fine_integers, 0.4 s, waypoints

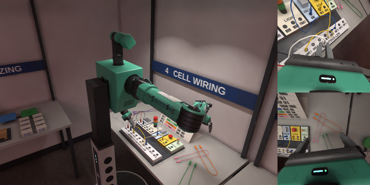R 434 -455 338, 34 8 -94, 22 -98 0, 110. L 189 44 169, 30 -58 -76, -72 -66 22, 12. Base. Camera -508 -1103 1089, 50 76 -42, 83 -55 -1
43424,-45543,33764,-30334,-3393,-5502,11000,18919,4357,16868,24020,-9532,7159,1172,0,0,0

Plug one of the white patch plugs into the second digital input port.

43430,-45659,33705,-30337,-3429,-5528,11000,20390,-1581,12752,26840,-6113,10958,0,24,-15,1
